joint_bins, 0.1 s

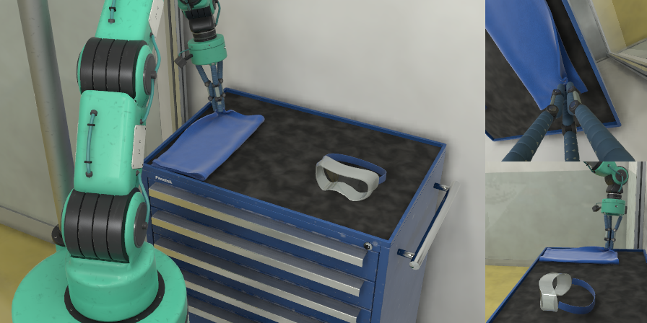R joints -64 33 19 76 -13 62 12, 428 669 1003, 11 -23 -97, -84 50 -21, 6. Torso joints 154. Camera -38 -1116 2082, 24 79 -57, 96 -29 -1

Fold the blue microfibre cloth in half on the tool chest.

124 136 126 120 119 141 134 11 128
